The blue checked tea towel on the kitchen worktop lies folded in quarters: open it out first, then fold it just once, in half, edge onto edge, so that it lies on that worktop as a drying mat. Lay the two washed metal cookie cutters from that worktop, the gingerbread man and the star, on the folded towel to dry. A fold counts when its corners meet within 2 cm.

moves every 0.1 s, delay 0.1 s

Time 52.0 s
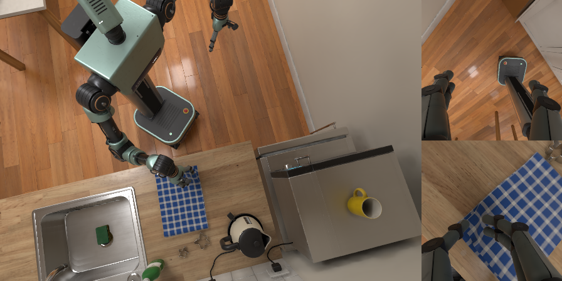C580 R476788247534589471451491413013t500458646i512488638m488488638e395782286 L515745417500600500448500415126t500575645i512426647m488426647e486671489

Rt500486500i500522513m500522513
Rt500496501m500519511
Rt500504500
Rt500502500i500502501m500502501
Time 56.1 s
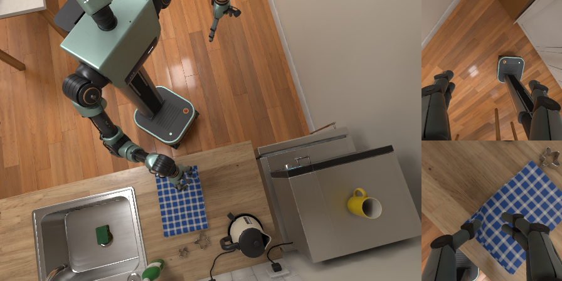C580 R477777249530592475451493413037t500472645i512526647m488526647e397764291 L515725417500600500448500415126t500575645i512426647m488426647e486652490

R501518504504501505500
R501517504504501505500t500501500i500499500
R501516505504501505500
R501515504505501506500
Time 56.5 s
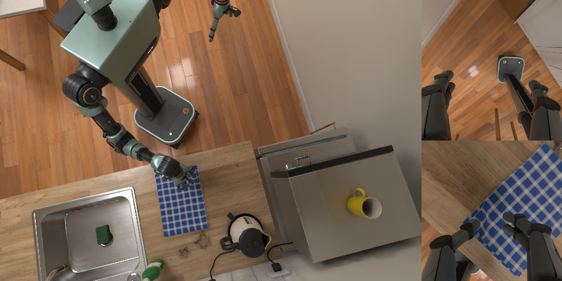C580 R478785250524595480450495414039t500472645i512527647m488527647e401765295 L515725417500600500448500415126t500575645i512426647m488426647e486652490

R500514504505501506500
R499513503504501507500
R500511503504501507500
R500510502504502507500
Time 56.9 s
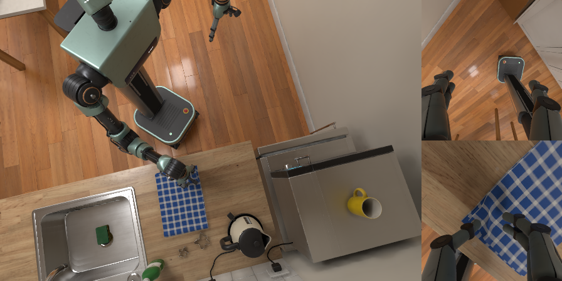C580 R478791252515598486449496414037t500472645i512526647m488527647e406765297 L515725417500600500448500415126t500575645i512426647m488426647e486652490

R499509501504502507500
R499505500
hold
hold
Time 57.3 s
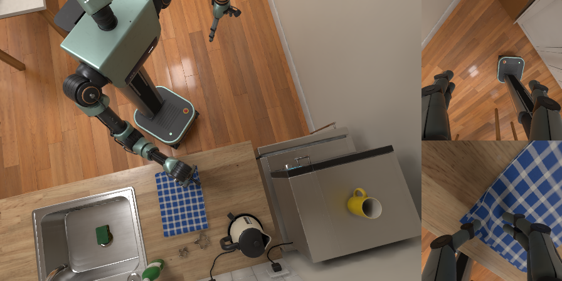C580 R478795253505599491448495415037t500472645i512526647m488527647e411764297 L516725417500600500448500415126t500575645i512426647m488426647e486652490

hold
R498502501501500501500
R498506501502500502500
R499507501503501502500
